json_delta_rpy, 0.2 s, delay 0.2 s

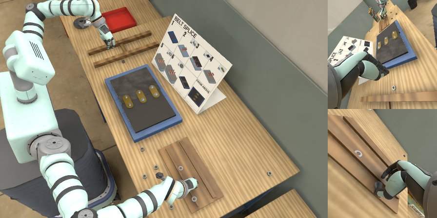R 510 -500 862, 0 -1 -100, 100 1 0, 7, tips 15 24 90, 15 50 91, 6 36 60. L 470 270 1004, -1 1 -100, -42 91 1, 0, tips 11 -40 102, 18 -37 104, 3 -41 105. Base. Camera 290 -717 1887, 25 50 -83, 90 -44 0

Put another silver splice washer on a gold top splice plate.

{"right": {"position": {"x": -0.2, "y": 0.0, "z": 1.8}, "grip": 0.02, "thumb": {"thumb_x": 0.0, "thumb_y": 1.5, "thumb_z": -0.5}, "index": {"index_x": 0.0, "index_y": 4.1, "index_z": -0.6}}}
